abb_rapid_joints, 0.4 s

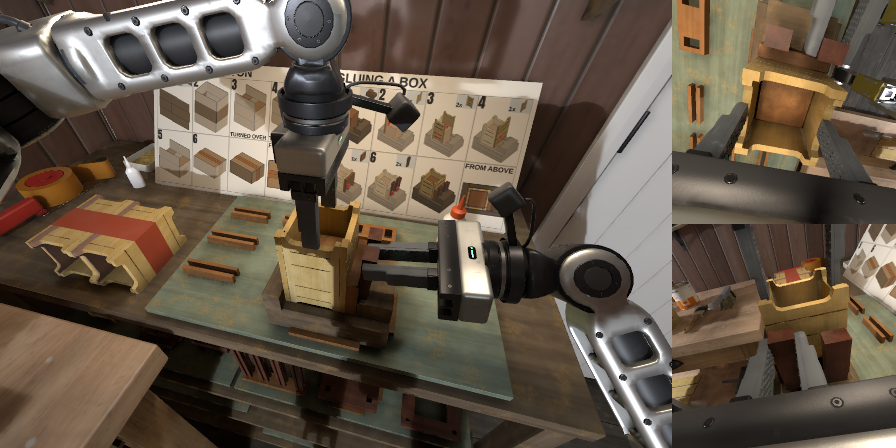R joints 21 23 -26 120 90 -64 136, 355 29 161, 0 98 -18, 100 0 1, 23. L joints 100 35 -83 109 103 -100 -13, 382 106 195, -2 0 -100, -100 -1 2, 72. Torso joints 430. Base. Head 14 42. Camera 117 20 431, 72 18 -67, 24 -97 0
T_ROB_R: MoveAbsJ [20.5,22.9,-26.3,119.7,90.5,-64.2,135.8], vmax, fine, tool0;
T_ROB_R: g_MoveTo 22.8;
T_ROB_L: MoveAbsJ [100.0,35.0,-82.8,109.2,103.2,-99.5,-13.5], vmax, fine, tool0;
T_ROB_L: g_MoveTo 72.5;
Set_torso [430.3];
Set_base [0.0,0.0,0.0];
Set_head [14.0,41.9];

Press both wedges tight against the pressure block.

T_ROB_R: MoveAbsJ [21.0,22.6,-26.4,119.0,90.9,-64.4,136.1], vmax, fine, tool0;
T_ROB_R: g_MoveTo 0.0;
T_ROB_L: MoveAbsJ [97.2,35.3,-84.7,109.9,100.5,-97.0,-13.9], vmax, fine, tool0;
T_ROB_L: g_MoveTo 73.1;
Set_torso [428.7];
Set_base [-0.1,0.0,0.0];
